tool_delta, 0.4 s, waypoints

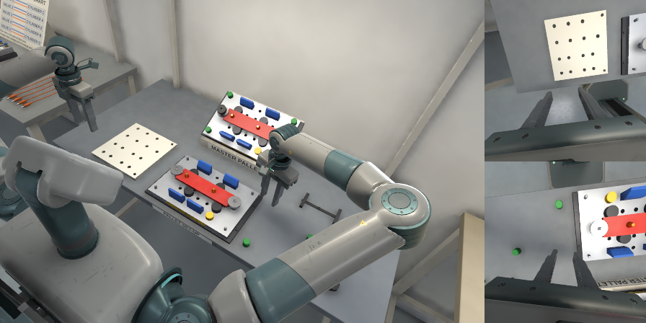R 163 764 603, 0 100 0, -69 0 72, 40. L -485 681 817, 0 100 0, 86 0 -52, 66. Base. Camera 867, 7 71 71, 100 -9 0

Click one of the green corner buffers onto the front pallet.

R618463526500500500500 L500500500 B500500500
